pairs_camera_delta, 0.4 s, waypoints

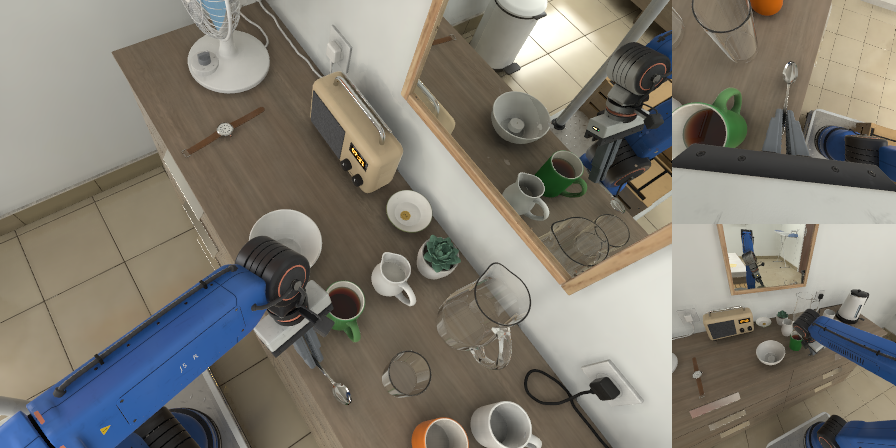R -44 255 886, 19 68 71, -74 57 -35, 8. Camera 952, 10 -42 -90

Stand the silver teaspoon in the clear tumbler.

position x=+30 y=-39 z=-83 rotation rx=+19.6 ry=-4.0 rz=+15.0 grip=-1
